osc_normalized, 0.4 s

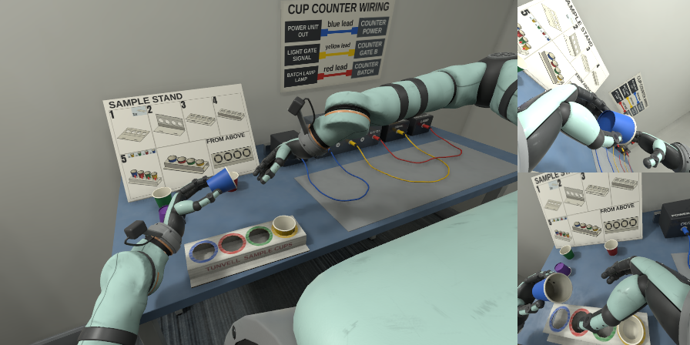R 474 18 166, -8 81 -58, 90 -19 -38, 68, tips 13 -1 104, 18 79 105, 4 80 105. L 482 121 164, 1 -95 30, -100 -1 0, 31, tips 13 -16 105, 17 -60 105, 4 -60 105. Base. Camera 53 185 444, 80 -31 -51, -38 -93 -4

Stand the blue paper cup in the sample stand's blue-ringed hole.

[0.040, 0.138, 0.080, 0.326, 0.140, -0.158, -0.69, 0.000, 0.000, 0.000, 0.000, 0.000, 0.000, 0.000, 0.000, 0.000, 0.000, 0.000, 0.000, 0.000, 0.000, 0.000, 0.59, 0.000, 0.000, 0.000, 0.000, 0.000, 0.000, 0.000, 0.000, 0.000, 0.000, 0.000, 0.000]
